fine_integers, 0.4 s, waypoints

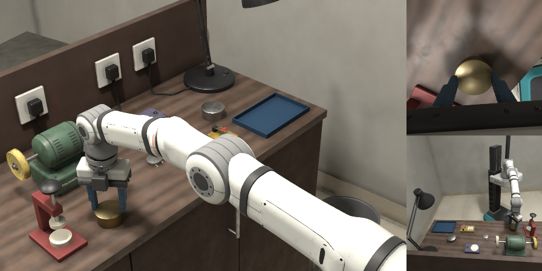R 585 -553 845, 1 -1 -100, -99 14 -1, 56. Camera 359 539 1763, 0 -83 -56, -100 2 -3
58538,-55322,84503,20535,-23716,202,5616

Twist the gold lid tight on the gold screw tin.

58546,-55261,81475,7716,-30464,56,5615
